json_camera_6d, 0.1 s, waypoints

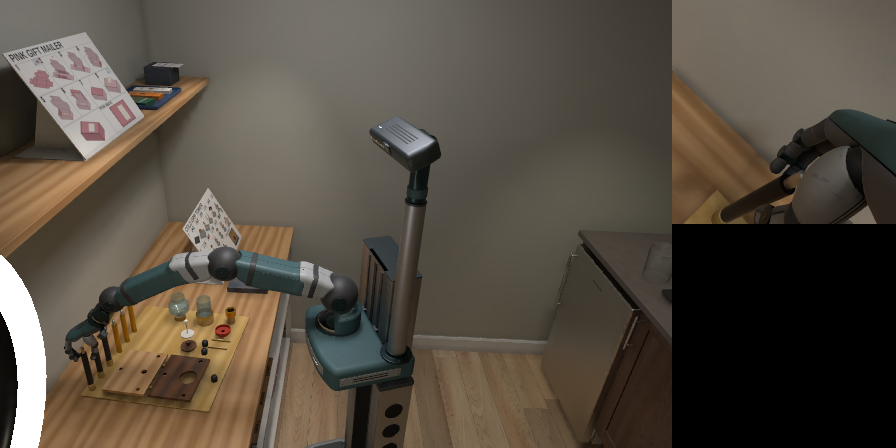R -774 407 1527, -5 89 46, -100 -3 -4, 32, tips 15 23 124, 24 70 125, 6 70 125. Base. Camera 1252, 4 -88 -47
{"arm": {"position": [-0.774, 0.407, 1.527], "rotation": [0.026, 0.464, -0.885, -0.999, -0.030, -0.045], "gripper": 0.032, "thumb": [0.015, 0.023, 0.124], "index": [0.024, 0.070, 0.125], "middle": [0.006, 0.070, 0.125]}, "base": [0.000, 0.000, 0.000]}

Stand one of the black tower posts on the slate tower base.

{"arm": {"position": [-0.774, 0.414, 1.530], "rotation": [0.020, 0.467, -0.884, -0.999, -0.036, -0.041], "gripper": 0.032, "thumb": [0.015, 0.022, 0.125], "index": [0.024, 0.070, 0.125], "middle": [0.006, 0.070, 0.125]}, "base": [0.000, 0.000, 0.000]}
